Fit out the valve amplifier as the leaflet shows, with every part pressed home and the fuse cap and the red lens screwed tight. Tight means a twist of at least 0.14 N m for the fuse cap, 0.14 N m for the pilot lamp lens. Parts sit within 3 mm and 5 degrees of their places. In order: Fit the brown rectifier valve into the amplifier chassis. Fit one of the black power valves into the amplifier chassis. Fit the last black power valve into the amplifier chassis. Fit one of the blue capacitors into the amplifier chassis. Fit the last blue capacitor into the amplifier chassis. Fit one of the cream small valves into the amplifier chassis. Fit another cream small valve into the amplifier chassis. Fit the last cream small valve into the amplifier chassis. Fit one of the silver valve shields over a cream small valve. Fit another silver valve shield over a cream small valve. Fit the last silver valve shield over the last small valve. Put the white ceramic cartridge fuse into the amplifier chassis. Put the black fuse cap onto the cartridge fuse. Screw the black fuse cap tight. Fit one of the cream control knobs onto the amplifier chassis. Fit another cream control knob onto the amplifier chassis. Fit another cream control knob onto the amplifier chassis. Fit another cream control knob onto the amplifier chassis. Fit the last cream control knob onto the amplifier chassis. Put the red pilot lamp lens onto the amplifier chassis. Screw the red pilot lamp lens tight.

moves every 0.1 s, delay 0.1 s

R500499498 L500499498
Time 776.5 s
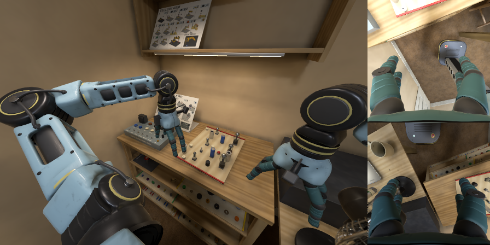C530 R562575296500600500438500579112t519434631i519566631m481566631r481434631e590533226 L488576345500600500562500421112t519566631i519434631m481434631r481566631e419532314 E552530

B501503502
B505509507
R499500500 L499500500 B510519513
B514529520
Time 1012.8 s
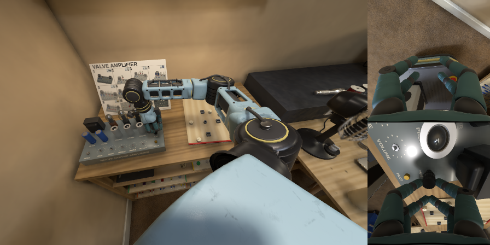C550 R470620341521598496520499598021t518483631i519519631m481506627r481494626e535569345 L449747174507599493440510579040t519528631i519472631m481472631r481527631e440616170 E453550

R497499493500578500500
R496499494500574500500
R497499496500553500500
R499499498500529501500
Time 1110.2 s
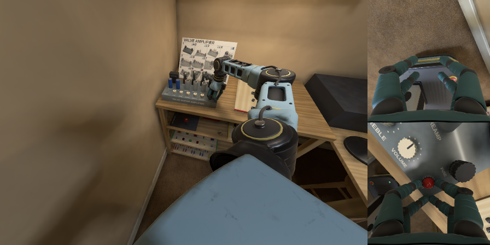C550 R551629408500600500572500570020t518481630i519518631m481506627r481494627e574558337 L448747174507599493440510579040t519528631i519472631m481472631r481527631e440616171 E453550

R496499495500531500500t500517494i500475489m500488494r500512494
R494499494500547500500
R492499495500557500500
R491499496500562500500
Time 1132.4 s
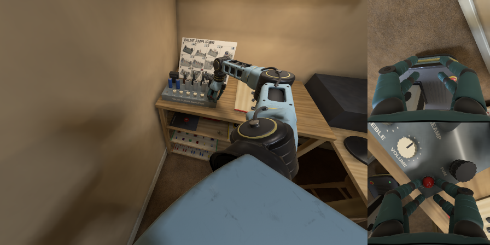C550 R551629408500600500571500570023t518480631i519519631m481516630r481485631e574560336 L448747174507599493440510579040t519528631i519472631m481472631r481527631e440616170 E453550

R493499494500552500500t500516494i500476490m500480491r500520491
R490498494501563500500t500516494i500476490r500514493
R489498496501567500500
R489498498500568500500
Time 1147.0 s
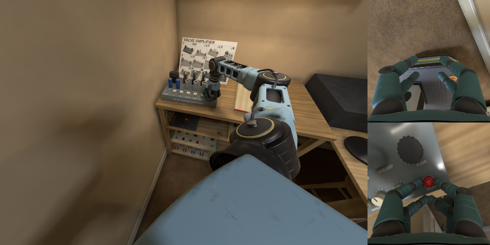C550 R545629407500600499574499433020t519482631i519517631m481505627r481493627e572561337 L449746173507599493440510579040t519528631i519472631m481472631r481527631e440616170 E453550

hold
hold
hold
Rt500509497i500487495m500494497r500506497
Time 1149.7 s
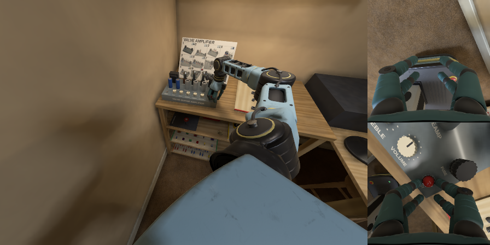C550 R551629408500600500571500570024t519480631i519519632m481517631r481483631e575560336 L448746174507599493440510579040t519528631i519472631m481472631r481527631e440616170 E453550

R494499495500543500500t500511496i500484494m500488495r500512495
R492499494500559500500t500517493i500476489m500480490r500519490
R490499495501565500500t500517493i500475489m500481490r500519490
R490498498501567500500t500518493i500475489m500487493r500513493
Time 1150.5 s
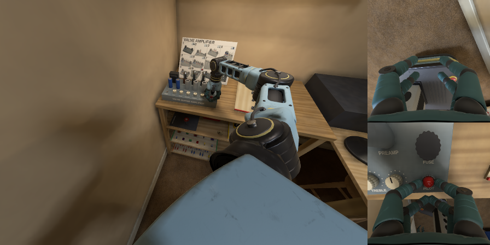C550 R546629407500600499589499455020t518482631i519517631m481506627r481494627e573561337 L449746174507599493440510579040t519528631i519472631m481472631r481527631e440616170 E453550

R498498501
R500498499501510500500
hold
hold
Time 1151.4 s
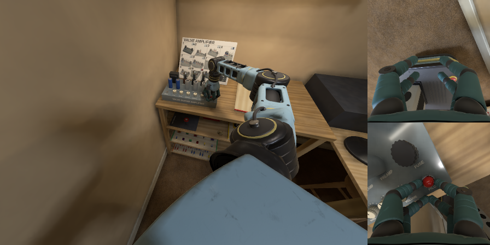C550 R545629408500600499571499430021t518480631i519518631m481506627r481494627e572561337 L449747173507599493440510579040t519528631i519472631m481472631r481527631e440616170 E453550

R507498495500457500500t500496500i500504500m500504500r500496500
R509499495500441500500t500496500i500505500m500510501r500490501
R510499495500434500500t500496500m500512503r500488503
R511499498500432500500t500498500m500512503r500489503
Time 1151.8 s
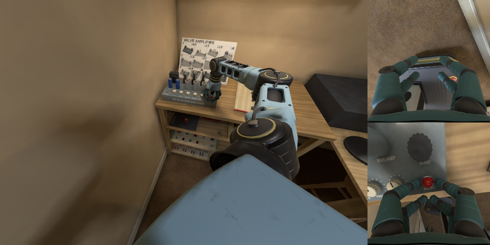C550 R547629407500600500598500479031t518476631i519522631m481514628r481486628e574560337 L448747174507599493440510579040t519528631i519472631m481472631r481527631e440616171 E453550

R511499499500432500500t501501500m500509503r500492503
R510499502500432500500r500495502
R509499503500435500500m500504501r500496501
R506499503500453500500
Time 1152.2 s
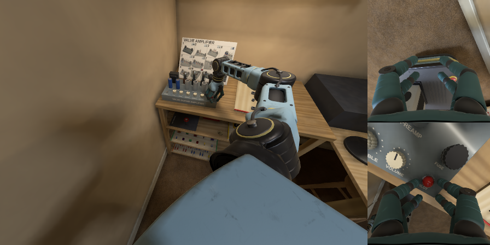C550 R550629407500600500585500553031t519476631i519524631m481522631r481478631e575560336 L448747174507599493440510579040t519528631i519472631m481472631r481527631e440616171 E453550

R503499501
hold
hold
hold
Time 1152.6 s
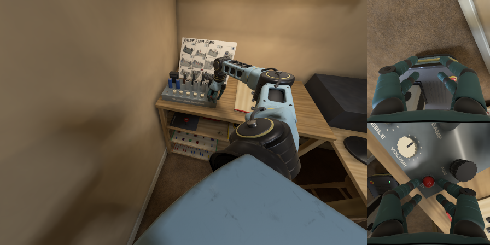C550 R551629408500600500571500571031t519477631i519524631m481523631r481477631e574560336 L448747174507599493440510579040t519528631i519472631m481472631r481527631e440616171 E453550

hold
Rt500505500i500495500m500495500r500505500
hold
Rt500505500i500495500m500495500r500505500
Rt499500500i500495500m500495500r500505500
R500499499501501500500t500501500i500499500m500499500r500501500
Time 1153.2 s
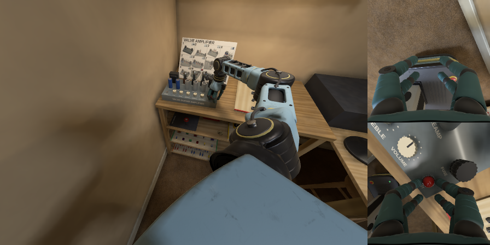C550 R551629408500600500571500571023t519480631i519520631m481519631r481481631e574560336 L448747174507599493440510579040t519528631i519472631m481472631r481527631e440616171 E453550

R500499498501505500500t500509497i500487496m500489496r500511496
R497499496500522500500t500517493i500477489m500479490r500521490
R494499495500543500500t500521490i500470484m500473485r500527485
R491498495500558500500t500520491i500471485m500480489r500520489
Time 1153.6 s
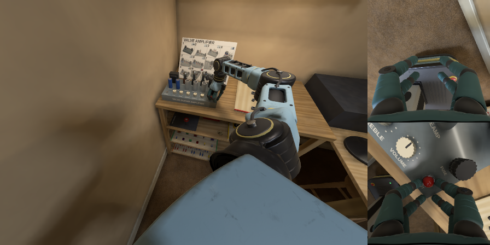C550 R551629407500600500579500561020t519482631i519518631m481506627r481494627e575560336 L448747174507599493440510579040t519528631i519472631m481472631r481527631e440616171 E453550

R490498496501565500500t500521491i500470485m500484491
R490498498501568500500
R490498500501569500500
R490498502500569500500
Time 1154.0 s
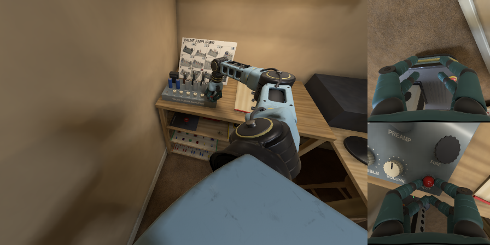C550 R547629406501600500600499492019t518482630i519517631m481505626r481495626e574561336 L448747174507599493440510579040t519528631i519472631m481472631r481527631e440616171 E453550

R492498503500565500500e491502506
R495498503500547500500
R498498501501526500500
hold
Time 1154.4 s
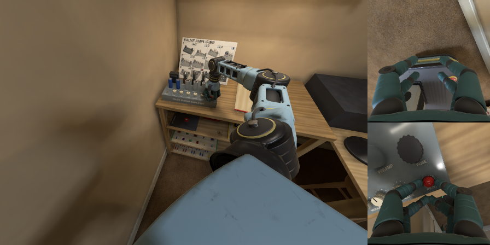C550 R545629407501600499574499433019t518482630i519517631m481505626r481495626e572561337 L449747173507599493440510579040t519528631i519472631m481472631r481527631e440616170 E453550

hold
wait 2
R500499498
hold
hold
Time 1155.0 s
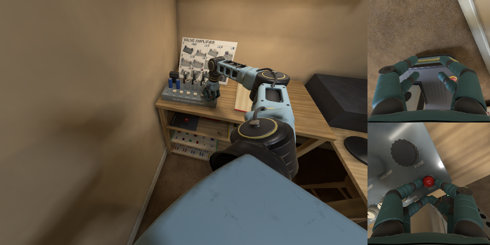C550 R544629408500600499571499429019t518482630i519517631m481505626r481495626e572561337 L448746173507599493440510579040t519528631i519472631m481472631r481527631e440616170 E453550

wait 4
Rm500485492r500515492
Rt500514495i500478491m500490495r500510495
R502498499t500504499i500493498m500499499r500501499
R503498498500495500500t500499500i500501500m500504500r500496500
R506498497500476500500t500497500i500503500m500506500r500494500
R508498495500455500500t500497500i500505500m500506500r500494500
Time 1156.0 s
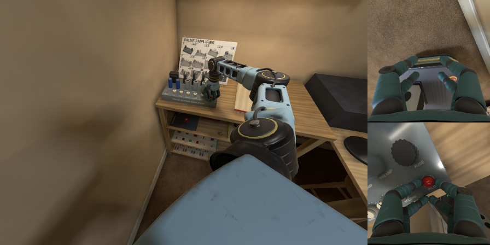C550 R545629407501600499576499435024t518479631i519519631m481508626r481491626e573561337 L449747174507599493440510579040t519528631i519472631m481472631r481527631e440616170 E453550

R510498495500440500500
R510499496500434500500t500499499m500502500r500498500
R511499498500432500500
R510499500500432500500m500499500r500501500
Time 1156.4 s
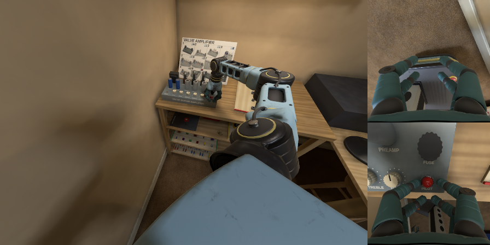C550 R548629407501600500600499500030t518477630i519523631m481512627r481487626e575560336 L448746174507599493440510579040t519528631i519472631m481472631r481527631e440616170 E453550

R510499502500432500500m500502501r500498501
R509499503500437500500t500500501m500507503r500493503
R506499502500455500500m500509504r500491504
Rm500508503r500492503
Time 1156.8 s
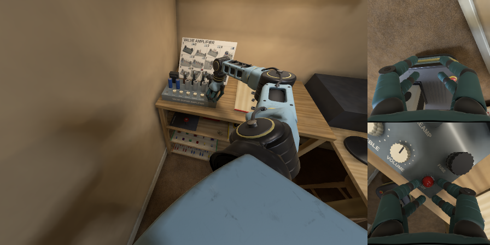C550 R551629408500600500576500565030t518477631i519523631m481517629r481483629e575560336 L448746174507599493440510579040t519528631i519472631m481472631r481527631e440616170 E453550

Rm500506502r500494502
R500498499m500504501
hold
Rt500501500i500499500m500500501r500500501
Rt500505500i500495500m500496500r500504500
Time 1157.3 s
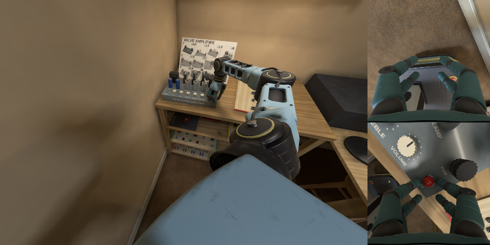C550 R551629408500600500571500571030t518477631i519523631m481523631r481477631e575560336 L448746174507599493440510579040t519528631i519472631m481472631r481527631e440616170 E453550

Rr500504500
Rt500505500i500495500m500495500r500505500
Rt500499500i500495500m500495500r500504500
R500499499500501500500i500500499r500504500
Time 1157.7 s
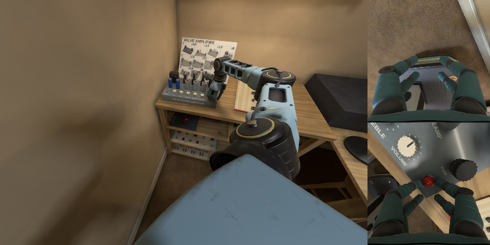C550 R551629408500600500571500571023t518480631i519520632m481518631r481482631e575560336 L448747174507599493440510579040t519528631i519472631m481472631r481527631e440616170 E453550

Rt500506498i500492497m500494498r500506498
R498499497500514500500t500515495i500481492m500484493r500516493
R495499495500535500500t500521492i500471486m500475487r500525487
R492499495500553500500t500520491i500470485m500477487r500523487
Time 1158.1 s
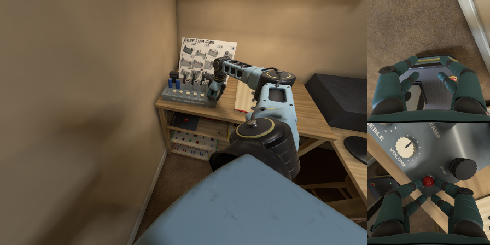C550 R551629407500600500580500560020t518482631i519518631m481506627r481494627e575560336 L448746174507599493440510579040t519528631i519472631m481472631r481527631e440616170 E453550

R491499495500563500500t501521491i500469485m500483491r500517491
R492499497501553500500i500470485m500484491r500516491
R495499498501533500500
R498499499500515500500
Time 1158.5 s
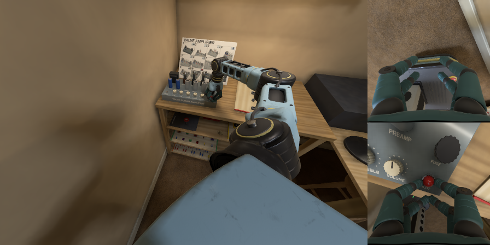C550 R548629406501600500600499504019t518482630i519517631m481505627r481495626e575560336 L448747174507599493440510579040t519528631i519472631m481472631r481527631e440616171 E453550

hold
hold
hold
R499500500500513500500
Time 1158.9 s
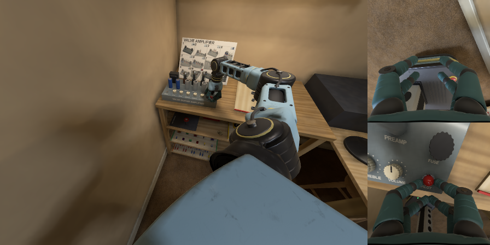C550 R548629406500600500600500500018t518483630i519517630m481505627r481495626e575560336 L448747174507600493440510579040t519528631i519472631m481472631r481527631e440616171 E453550

R497500501500525500500
R496503501500535500500t500515494i500476489m500487493r500513493
R495503502500536500500t500516494i500476488m500486492r500514493
R496503501500527500500t500515494i500475487m500484491r500516492
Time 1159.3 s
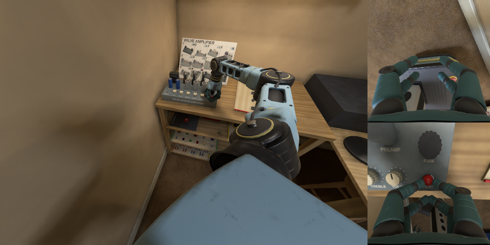C550 R546628407500600500595500468011t518486629i519513630m481505627r481494627e574560337 L448747174507600493440510579040t519528631i519472631m481472631r481527631e440616171 E453550

Rt501517493i500474486r500517491
R500503500
Rt501516493i500475487r500515491
Rt501515494i500476488m500485492r500514492
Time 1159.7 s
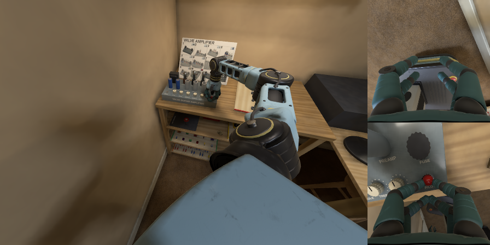C550 R546628407500600500590500456011t517486629i519513630m481506627r481495627e574561337 L448747174507600493440510579040t519528631i519472631m481472631r481527631e440616171 E453550

Rt501514494i500477489m500486493r500513493
Rt501512495i500480490m500489494r500511494
R501502500t501503499i500492497m500500499r500499500
R501501500t501493501i500506500m500514503r500485503
R501500500t501489502i500511501m500519504r500481504
Rt501487502i500513502
R500500499t501488502
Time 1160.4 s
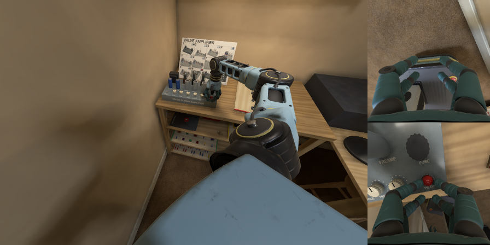C550 R546628407500600500590500456028t518477631i519521630m481520631r481480630e574561337 L448746174507600493440510579040t519528631i519472631m481472631r481527631e440616170 E453550

Rt501495501i500504501
R500498498t501500500
Rt500502500
Rr500499500
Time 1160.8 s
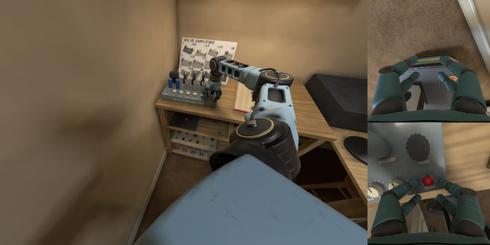C550 R546628407500600500590500456036t519474631i519526631m481525631r481476631e574561337 L448746174507599493440510579040t519528631i519472631m481472631r481527631e440616170 E453550

R500497499
R500486499
R500471498
R500452497
R500438493
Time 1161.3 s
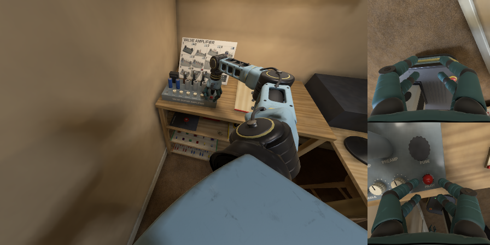C550 R546623407500600500590500456035t519474631i519526631m481525631r481475631e575559336 L448746174507599493440510579040t519528631i519472631m481472631r481527631e440616170 E453550

R499432483
R499432472
R499440463
R499450460
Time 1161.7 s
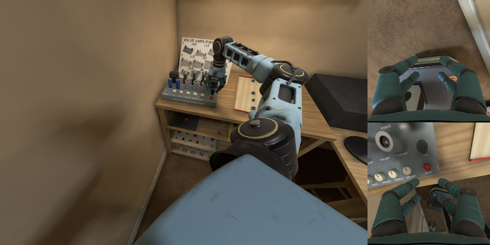C550 R546601401500600501590500456035t519474631i519526631m481525631r481475631e581552332 L448746174507599493440510579040t519528631i519472631m481472631r481527631e440616170 E453550

R499462464e519487485
R499472471
R499483482
R499492490
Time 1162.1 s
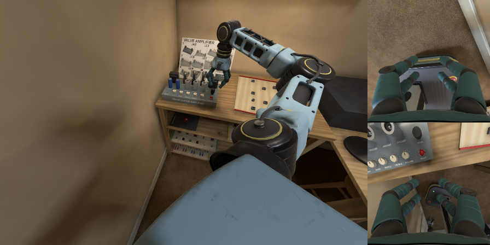C550 R545589391500600501590500457035t519474631i519526631m481525631r481475631e586548327 L448747174507600493440510579040t519528631i519472631m481472631r481527631e440616171 E453550

hold
hold
hold
hold
hold
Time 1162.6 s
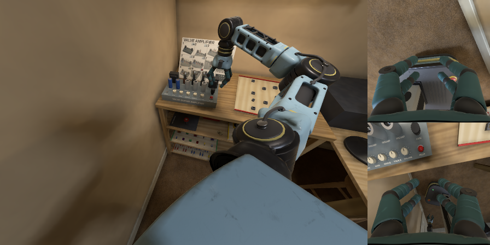C550 R545588389500600500590500456035t519474631i519526631m481525631r481475631e587548327 L448747174507599493440510579040t519528631i519472631m481472631r481527631e440616171 E453550

hold
R499500499
hold
hold
R500499499
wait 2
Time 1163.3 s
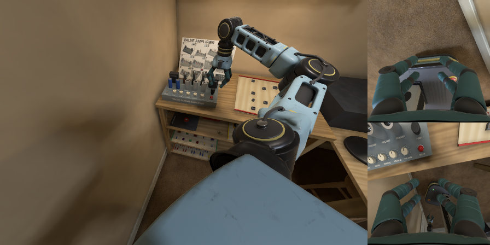C550 R545588390500600500590500456035t519474631i519526631m481525631r481475631e586548327 L448747174507599493440510579040t519528631i519472631m481472631r481527631e440616171 E453550

hold
hold
hold
hold
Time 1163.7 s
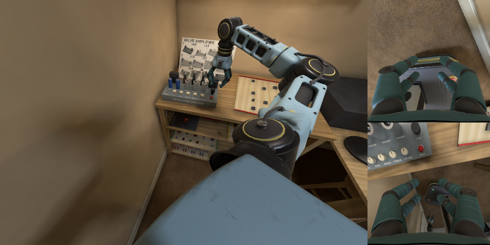C550 R545588390500600500590500456035t519474631i519526631m481525631r481475631e586548327 L448747174507599493440510579040t519528631i519472631m481472631r481527631e440616171 E453550

done
